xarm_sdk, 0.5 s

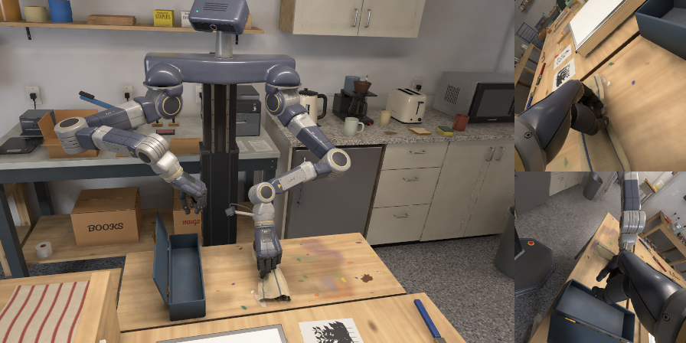R 373 -138 174, 0 -5 -100, 1 100 -5, 4, tips 15 33 125, 16 60 125, 7 44 74, -10 40 66, -22 39 59. L 498 59 17, 0 0 -100, -100 1 0, 9, tips 15 -30 124, 15 -65 125, 6 -44 74, -10 -40 66, -21 -39 59. Base. Camera 1336 -169 777, -87 21 -44, 21 98 5
right.set_servo_cartesian([373.0, -137.7, 174.0, -177.0, 0.0, 179.1])
right.set_gripper_position(32)
right.move_thumb(15.1, 33.3, 124.7)
right.move_index(15.5, 60.1, 125.3)
right.move_middle(6.7, 43.8, 74.4)
right.move_ring(-9.8, 40.3, 65.7)
right.move_little(-21.6, 39.0, 59.0)
left.set_servo_cartesian([498.0, 58.7, 16.5, 179.8, 0.1, -90.6])
left.set_gripper_position(84)
left.move_thumb(14.6, -29.7, 123.9)
left.move_index(15.3, -64.8, 125.5)
left.move_middle(6.4, -43.6, 74.2)
left.move_ring(-9.8, -40.2, 65.8)
left.move_little(-21.3, -39.1, 59.2)
base.move(0.0, 0.0, 0.0)

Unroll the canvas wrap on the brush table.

right.set_servo_cartesian([372.9, -137.7, 174.1, -176.9, 0.0, 179.2])
right.set_gripper_position(33)
right.move_thumb(14.9, 33.4, 124.7)
right.move_index(15.1, 60.7, 125.7)
right.move_middle(6.7, 43.7, 73.8)
right.move_ring(-9.9, 39.8, 65.5)
right.move_little(-21.4, 39.0, 59.1)
left.set_servo_cartesian([498.3, 58.7, 17.1, 179.9, 0.0, -90.7])
left.set_gripper_position(25)
left.move_thumb(14.6, -33.8, 123.9)
left.move_index(15.4, -58.4, 125.6)
left.move_middle(6.3, -43.5, 74.2)
left.move_ring(-9.8, -40.2, 66.0)
left.move_little(-21.4, -39.2, 59.2)
base.move(0.0, 0.2, 0.0)
